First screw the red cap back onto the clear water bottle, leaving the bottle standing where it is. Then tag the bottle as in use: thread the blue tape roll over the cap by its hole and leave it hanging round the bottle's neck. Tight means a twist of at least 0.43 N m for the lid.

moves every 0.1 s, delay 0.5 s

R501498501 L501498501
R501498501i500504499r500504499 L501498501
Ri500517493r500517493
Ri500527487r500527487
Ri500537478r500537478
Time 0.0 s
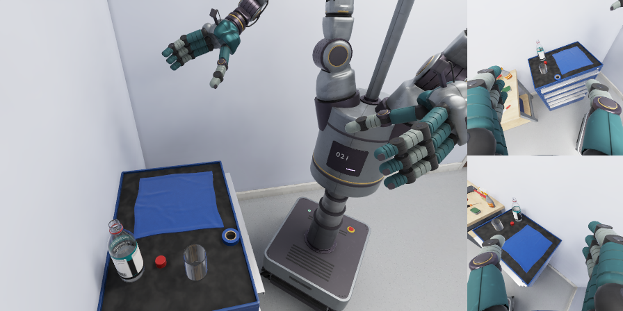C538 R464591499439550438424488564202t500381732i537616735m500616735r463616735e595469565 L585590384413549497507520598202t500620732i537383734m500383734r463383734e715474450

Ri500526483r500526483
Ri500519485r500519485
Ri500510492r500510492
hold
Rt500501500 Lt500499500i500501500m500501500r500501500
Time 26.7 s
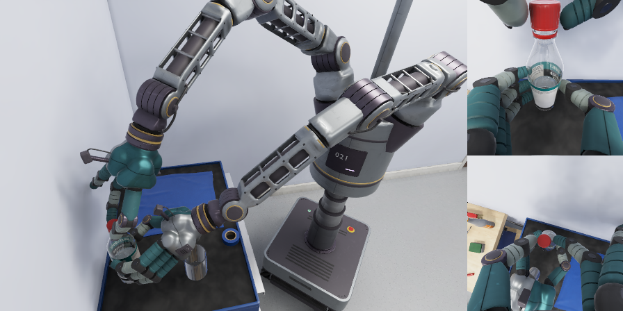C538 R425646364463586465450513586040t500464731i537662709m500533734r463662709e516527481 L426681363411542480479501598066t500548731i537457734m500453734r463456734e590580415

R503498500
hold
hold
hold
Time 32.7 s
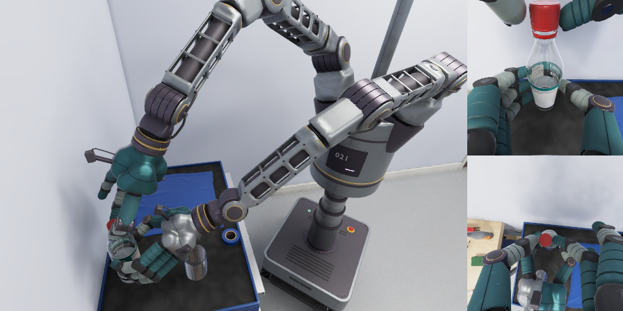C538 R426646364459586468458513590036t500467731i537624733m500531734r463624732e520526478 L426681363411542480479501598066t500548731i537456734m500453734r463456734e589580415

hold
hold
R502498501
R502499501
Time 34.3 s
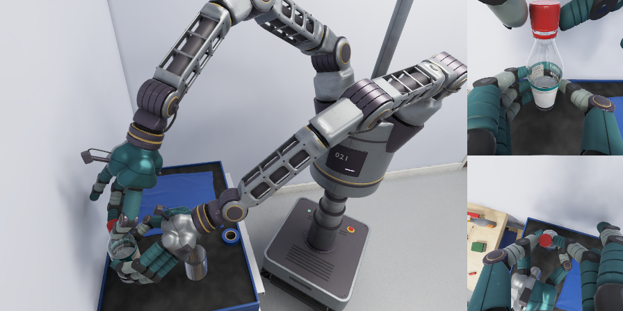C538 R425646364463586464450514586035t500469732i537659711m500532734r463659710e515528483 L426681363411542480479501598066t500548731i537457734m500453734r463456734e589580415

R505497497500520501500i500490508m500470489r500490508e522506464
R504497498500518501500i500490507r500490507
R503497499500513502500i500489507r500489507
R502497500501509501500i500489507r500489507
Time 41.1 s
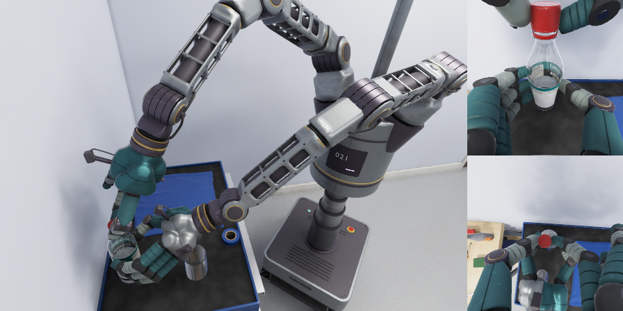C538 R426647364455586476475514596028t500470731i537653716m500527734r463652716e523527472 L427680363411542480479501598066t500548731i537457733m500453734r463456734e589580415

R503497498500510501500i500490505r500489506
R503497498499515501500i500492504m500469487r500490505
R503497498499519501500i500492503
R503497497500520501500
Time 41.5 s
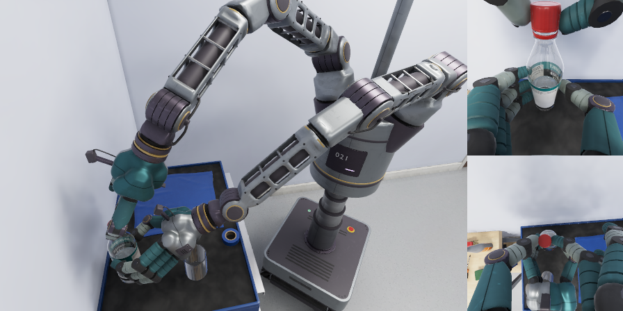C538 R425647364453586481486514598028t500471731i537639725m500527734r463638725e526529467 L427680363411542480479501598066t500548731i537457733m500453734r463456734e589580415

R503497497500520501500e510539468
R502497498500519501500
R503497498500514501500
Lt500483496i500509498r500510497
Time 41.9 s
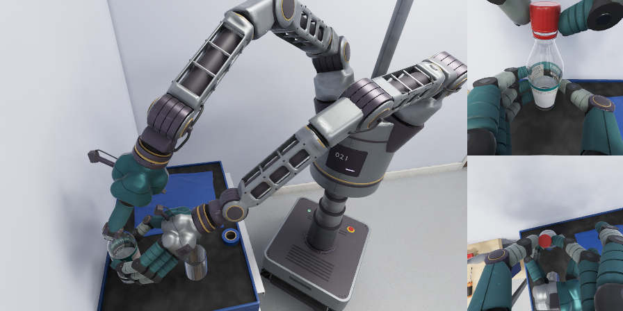C538 R426647364450586490505514599028t500471731i537627731m500527734r463626732e529533461 L427680363411542480479501598066t500548731i537457733m500453734r463456734e589580415

hold
R502497502
hold
R503497500t500514495m500476491
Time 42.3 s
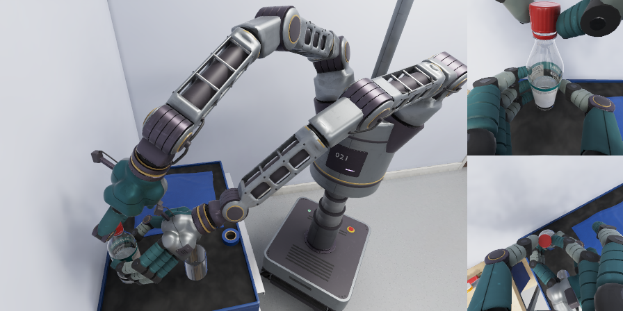C538 R426647363450586505531513594028t500471731i537624732m500527734r463625732e533546451 L427680363411542480479501598066t500548731i537457733m500453734r463456734e589580415

R502497500t500505499m500492498
Rt500499500m500501500
Rt500499500m500501500
Rt500498499m500501499
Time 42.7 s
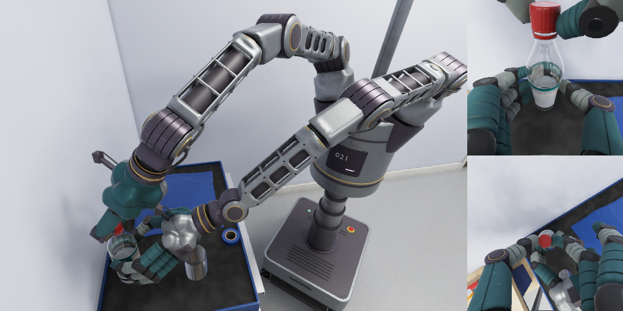C538 R426647364449586505531513594028t500471731i537624732m500527734r463625732e533546450 L427680363411542480479501598066t500548731i537457733m500453734r463457733e589580415

Rt500498499m500501499
Rt500497500i500503499m500503500r500503499
Rm500503500
Ri500509496m500502500r500509496
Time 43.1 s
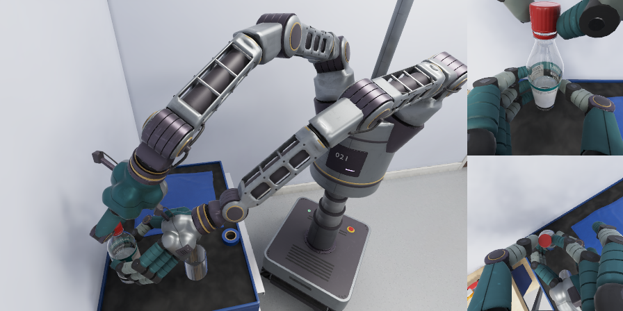C538 R426647363449586504531513594033t500469732i537624732m500530735r463625732e533546450 L427681363411542480479501598066t500548731i537457733m500453734r463457733e589580415

Rt500498500i500521489r500521488
R502498501500499500500i500522487r500522487
R502498502499494501500i500521486r500521486
R502497503499488501500i500518487r500517487
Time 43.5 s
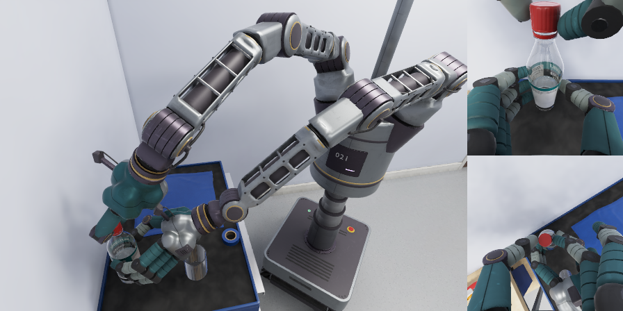C538 R426646363449586504531514594038t500466731i537626731m500533734r463628731e533546450 L426681363411542480479501598066t500548731i537457733m500453734r463457733e589580415

R502496505499484500500i500513490r500512490
R503496504499482499500t500499501i500508493r500508493
R502498503499482499500
R502498503499483499500i500503498r500502498e489489517
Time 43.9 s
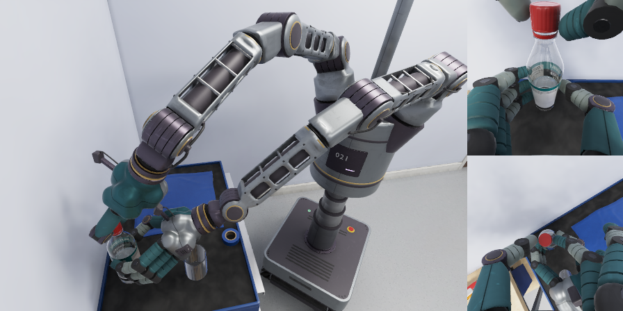C538 R425647363448585501526514596040t500465731i537652716m500533734r463653716e533544451 L426681363411542480479501598066t500548731i537457733m500453734r463457733e589580415

R502497502500483499500
R501496503500483499500
R501498503500483499500
R500498503499484499500
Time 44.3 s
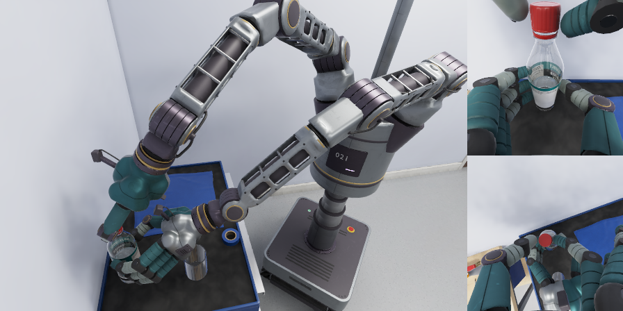C538 R426647364449585488501515599041t500464732i537663707m500533734r463663707e530532460 L426681363411542480479501598066t500548731i537457733m500453734r463457733e589580415

R501498503499484499500
R500497503499483499500
R501498502499483499500
R500498502499484499500
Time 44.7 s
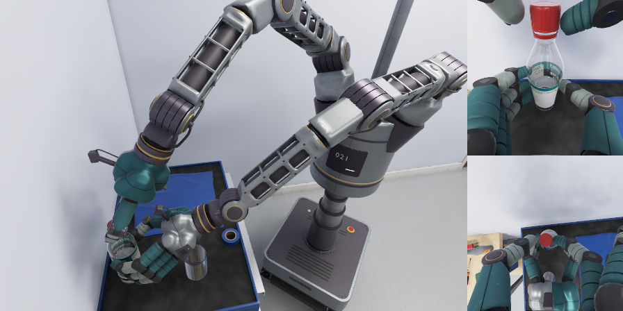C538 R426646364453585477478514596041t500464732i537664707m500533734r463664707e526527469 L427681363411542480479501598066t500548731i537457733m500453734r463457733e589580415

R501498501499490498500
R501498502
hold
R502498500500500500500 L503498501
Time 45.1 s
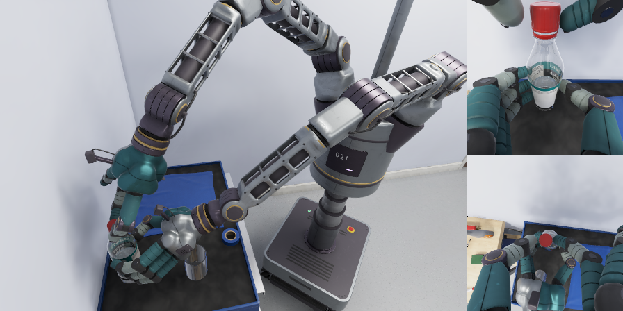C538 R426646364460585466456514589041t500464732i537664707m500533734r463664707e519526478 L427681363411542480479501598066t500548731i537457733m500453734r463457733e589580415

hold
L502498502
Rt500506500m500496501
R501498501
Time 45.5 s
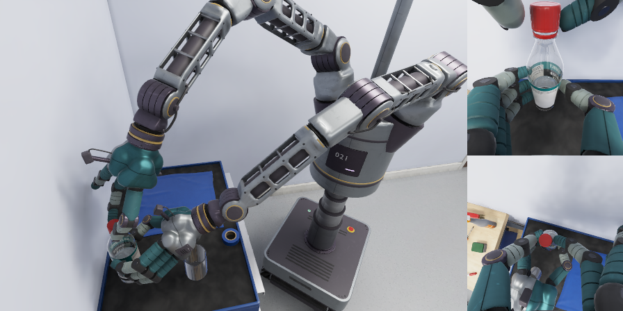C538 R426646364463586464451515586041t500464732i537664707m500533734r463664707e515527483 L427681363411542480479501598066t500548731i537457733m500453734r463457733e589580415

R501498501501500501500t500506500m500495500
Rt500501500m500498500
R503498500500504500500t500505498i500498501m500491497r500497502
R503498500500512500500t500513495i500494505m500479492r500491507
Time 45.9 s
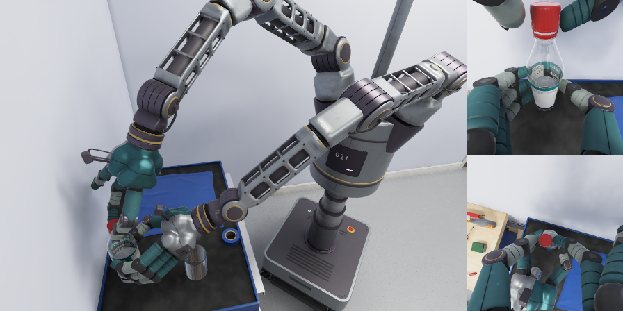C538 R425646364463586464451515586037t500466732i537664707m500532735r463664707e515527483 L426681363411542480479501598066t500548731i537457733m500454734r463457733e589580415

R504498498500518500500t500520492i500490508m500469487r500490508
R505497497501521501500t500520492i500490508r500490508 L503498501
R504497497501521501500t500520493i500490508m500470488r500490507
R504497498501521501500i500490507r500489507e521515463
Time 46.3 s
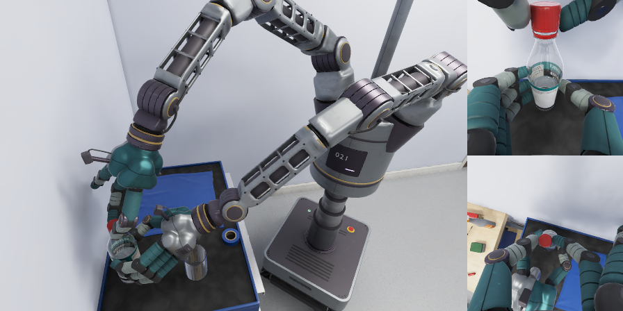C538 R425646365462586465454515587031t500470732i537662708m500528735r463662708e516527482 L426681363411542480479501598066t500548731i537457733m500454734r463457733e589580415

R503497498500521501500i500489507r500489507 L502498503
R504497498500521501500i500489507r500489507
R503497498501520502500i500489507m500469488r500490506
R503497497501520502500i500489506r500490506
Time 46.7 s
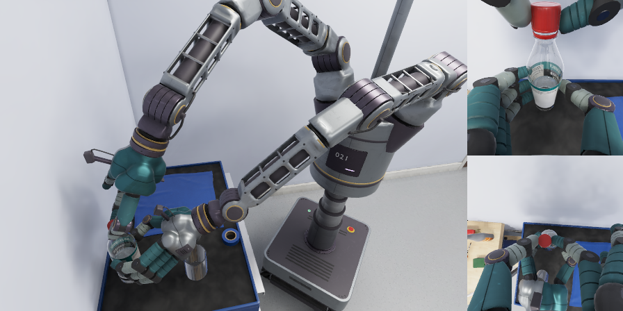C538 R425647364455586476476514596028t500471731i537652716m500527734r463651717e523528472 L427681363411542480479501598066t500548731i537457733m500454734r463457733e589580415

R503497497500520502500i500489506r500490505
R503497498500519501500i500492504r500491505
R503497499500514501500i500493503r500493503
hold
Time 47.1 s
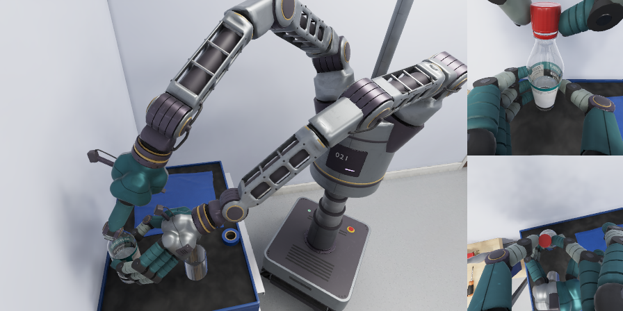C538 R426647364450586492508514599028t500471731i537637726m500527734r463636726e530533460 L427681363411542480479501598066t500548731i537457733m500454734r463457733e589580415

R502497500 L501498503
hold
hold
Rt500514495m500477491
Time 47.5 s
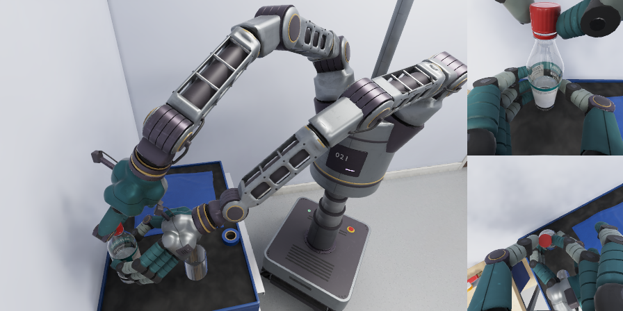C538 R426647363450586504530513594028t500471731i537626732m500528734r463625732e532545451 L427681363411542480479501598066t500548731i537457733m500454734r463457733e589579415

Rt500505499m500492498 L502498502
Rt500499500m500501500
Rt500499500m500501500
Rt500498500m500501500
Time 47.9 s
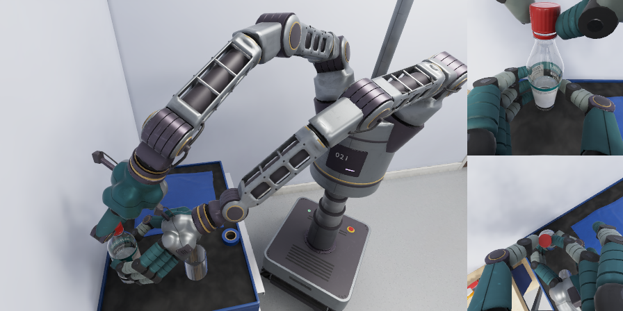C538 R426647363449586504530513594028t500471731i537625732m500528734r463624732e533546451 L427680363411542480479501598066t500548731i537457733m500454734r463457733e589580415

Rt500498499m500501499 L502498503
Rt500497499m500503499
hold
Rm500502500
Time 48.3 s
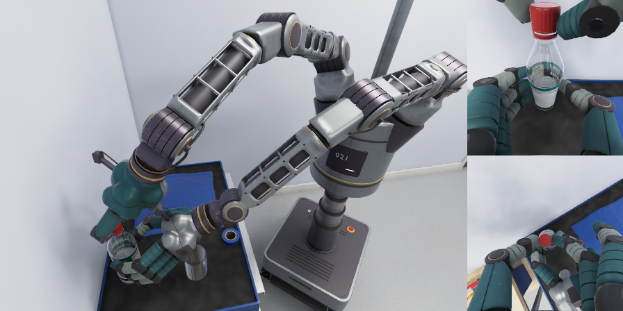C538 R426647363449586504530514594032t500469732i537625732m500530735r463624732e533546451 L427681363411542480479500598066t500548731i537457733m500454734r463457733e589580415

Rt500498501i500519490r500518491
Ri500522488r500527485
Rt500498501i500522487
R502498501500499501500i500520486r500519487
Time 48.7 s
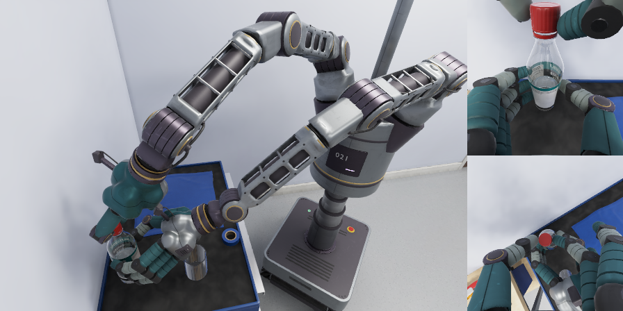C538 R426646363449586504530514594037t500467731i537625732m500532734r463624732e533545451 L426681363411542480479501598066t500548731i537457733m500454734r463457733e589580415

R502498502500493501500i500517487r500515489
R502497503499486501500i500512490r500512491
R501496505499481500500i500507495e493474520
R502496505499480500500r500502498e490478522
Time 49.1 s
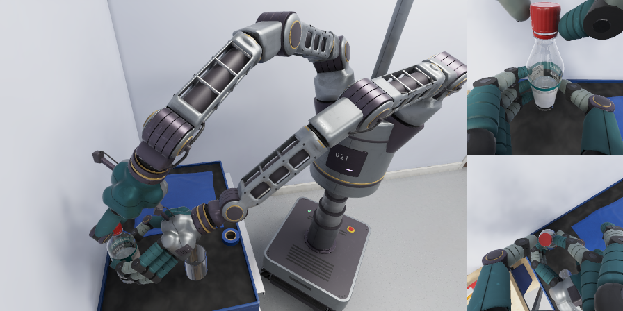C538 R426647363449586504530514594040t500465732i537645721m500533734r463647719e533545451 L426681363411542480479501598066t500548731i537457733m500454734r463457733e589580415

R502497504500480499500e487485523
R502498502500480499500r500502498
R500497503500480499500
R501497503499480499500r500504496
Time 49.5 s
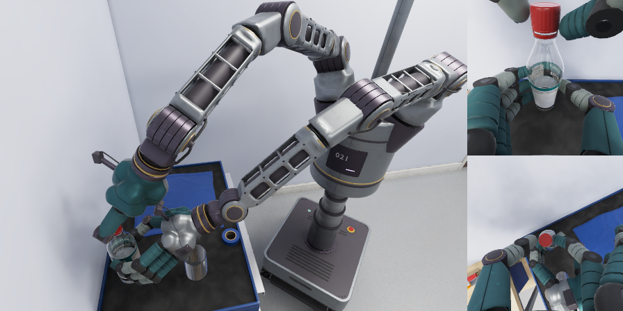C538 R426647363448585495514514598040t500465732i537662708m500533734r463663708e532536456 L426681363411542480479501598066t500548731i537457733m500454734r463457733e589580415

R500497504499480498500
R500498503499480498500
R500498503499481499500
R500498502499482499500
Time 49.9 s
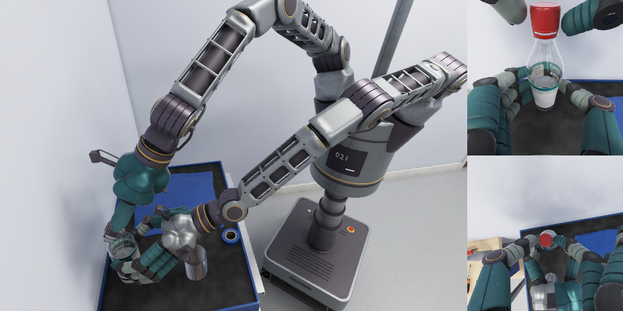C538 R426647364451585481486513598040t500465732i537664707m500533734r463661709e528528466 L427681363411542480479501598066t500548731i537457733m500454734r463457733e589580415

R501497502499488499500
hold
R503498500
L503498501
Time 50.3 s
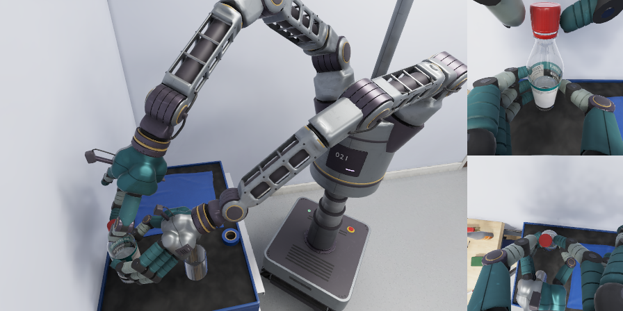C538 R426647364459585467457514589040t500465732i537664707m500533734r463661710e520526477 L426681363411542480479501598066t500548731i537457733m500454734r463457733e589580415

hold
R501498501
R501498501t500503500m500499501r500503497 L502498502
R501499501501500500500t500505500m500493501
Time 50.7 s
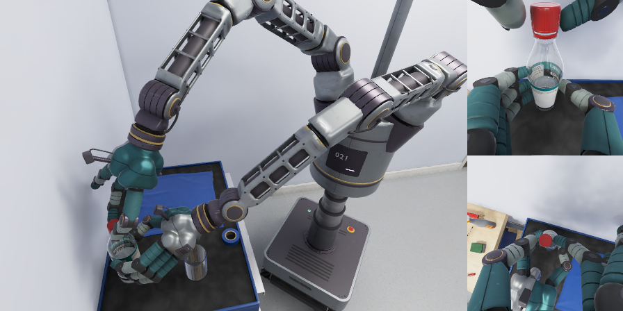C538 R425646364462585464450514586040t500465732i537664707m500533734r463661710e516527483 L426681363411542480479501598066t500548731i537457733m500454734r463457733e589580415

Rt500505500m500490500
R501499500501500500500t500505500m500494500
Rt500501500m500498499
Rt500508497i500496504m500487495r500502498
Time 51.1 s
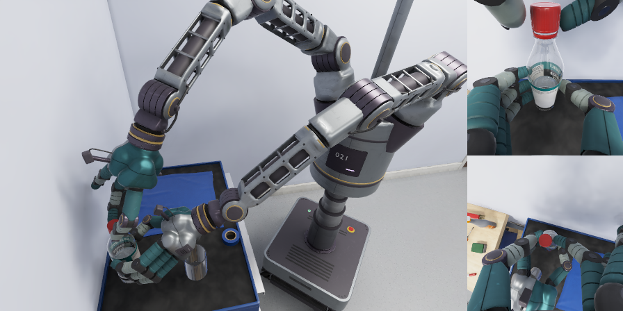C538 R425646364462585464451515586039t500466732i537664707m500533735r463660710e515527483 L426681363411542480479501598066t500548731i537457733m500454734r463457733e589580415

Rt500515494i500490508m500475490r500497502 L503498502
R502498501t500521492i500490508m500467486r500493506
R502497501500501500500i500490508m500468487r500491507
R503497500500508500500i500490507r500493505 Lt500483497i500509498m500513497r500509499
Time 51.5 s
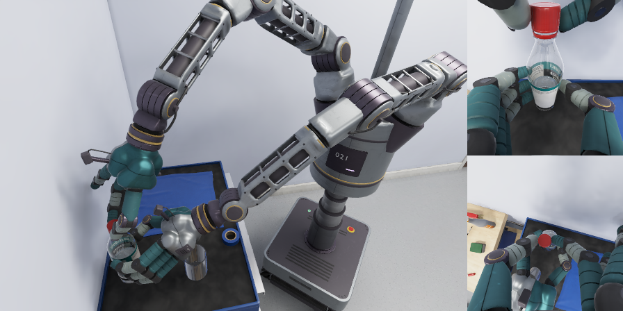C538 R425647364463586465451514586032t500469732i537664707m500529735r463659711e515528482 L426681363411542480479500598066t500548731i537457733m500454734r463457733e589580415

R504497499500515500500i500489507r500494504e516504473
R505497497500520500500i500489507r500497502e521506466
R505497497500521501500i500489507e521509465
R503497497500521501500i500489506r500502498e519514465
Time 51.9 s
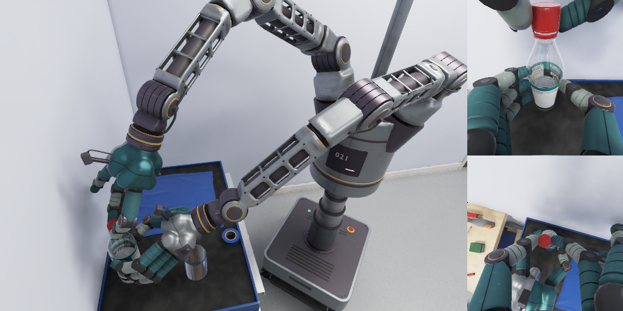C538 R425647365462586465451514586028t500470731i537653715m500527734r463650719e515528482 L427681363411542480479501598066t500548731i537457733m500454734r463457733e589580415

R503497497500521501500i500489506
R503497497500521501500i500491504r500503498
R503497497500520501500i500492504
R503497498500517501500
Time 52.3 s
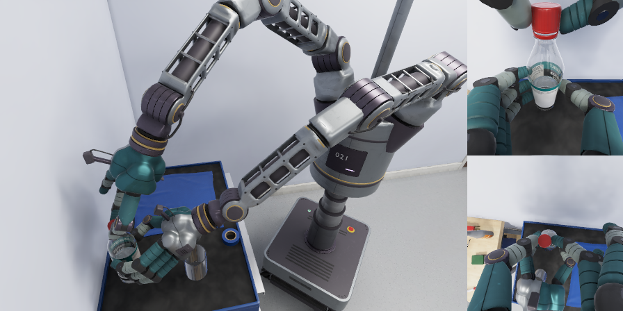C538 R425647364455586476476514596028t500470731i537638726m500527734r463640726e522527473 L427680363411542481479501598066t500548732i537457733m500454734r463457734e589580415

R503497498500514501500
R503497499500512502500
R503497498500511502500
R503497498500512501500
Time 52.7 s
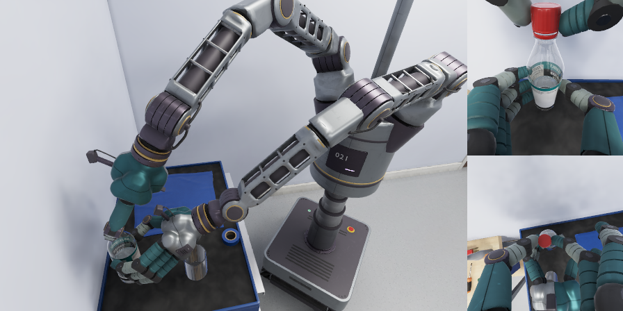C538 R425647364451587490504514599028t500470731i537626731m500527734r463638727e529533462 L427680363411542481479501598066t500548732i537457733m500454734r463457734e589580415

R502497498499512501500
R502498499499509501500
R502497500499506501500
hold
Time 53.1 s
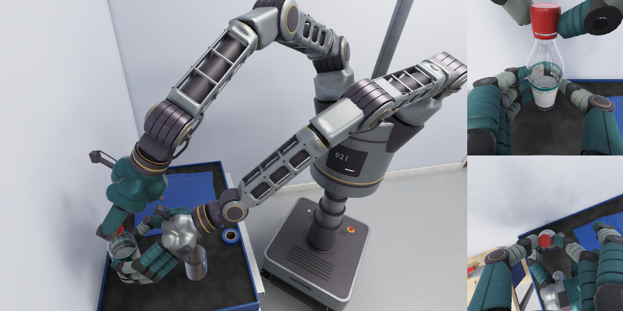C538 R426647364449586499519513597028t500471731i537625732m500527734r463638727e532539455 L427680363411542481479501598066t500548732i537457734m500454734r463457734e590580414

hold
hold
L502499501
R502497500499502500500 L502500501
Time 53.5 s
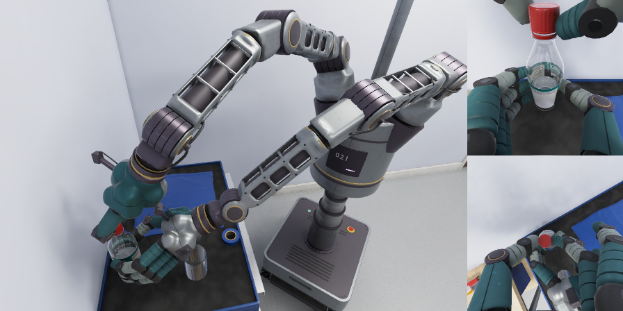C538 R426647364449586504529513595028t500471731i537625732m500527735r463638727e533545451 L427681363411542481480501598065t500547732i537457734m500454734r463456734e590580414

R502497499499504500500
R502497499499505500500 L502501501
R502497499499506500500
R502497500499506500500
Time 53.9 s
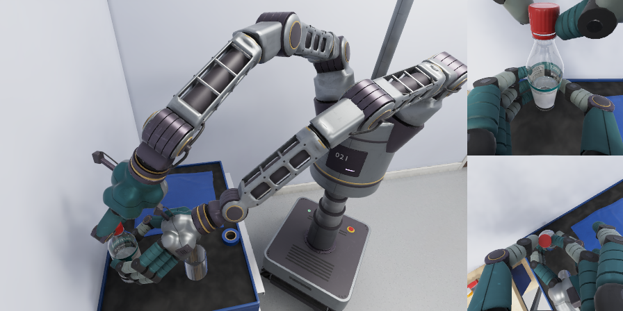C538 R426647364449586504529513595028t500471731i537625732m500527735r463638727e533546451 L427681363411542481480501598065t500547732i537457734m500454734r463456734e590580414

L502501502
hold
hold
Rt500510497m500483494r500502499 L502500502t500491498i500504499m500507499r500505499
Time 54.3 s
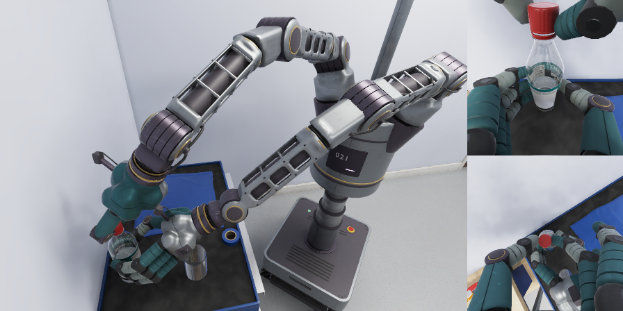C538 R426647363450586507535512593028t500471731i537625732m500527735r463638727e533550449 L427681363411542481480501598065t500547732i537457734m500454734r463456734e590580414

Rt500499500m500499500r500501500 L502499502t500501500i500501500m500501500r500501500
Rm500501500 Li500499500m500499500r500499500
Rt500498500m500501500 L502498502t500501500i500498500m500499500r500499500
R502498501499501501500t500498500m500501500r500502499 Lt500501500i500498500m500498500r500498500
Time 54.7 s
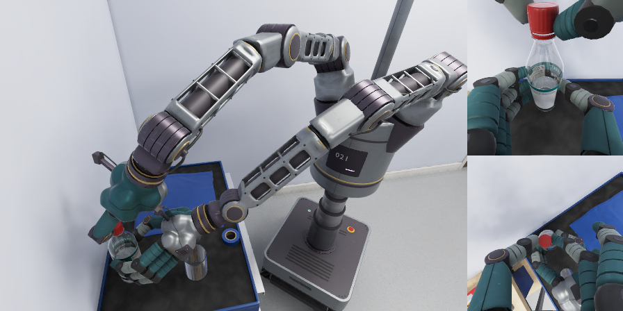C538 R426647363450586508536512592029t500471731i537625732m500528735r463638727e533552448 L427681363411542481480501598065t500547732i537457734m500454734r463456734e590580414

R502498502499500501500t500497500i500503499m500502499r500506497 L502497503t500502500i500498500m500498500r500498500
R502498503500494501500t500492500i500518491m500507499r500516490e495494506 Lt500507500i500492500m500493500r500493500
R502498505502487502500i500522488m500508499r500513491 Lt500508500i500492500m500493500r500493500
R502497506503483502500i500522487r500517487 L502496503t500505500i500494500m500496500
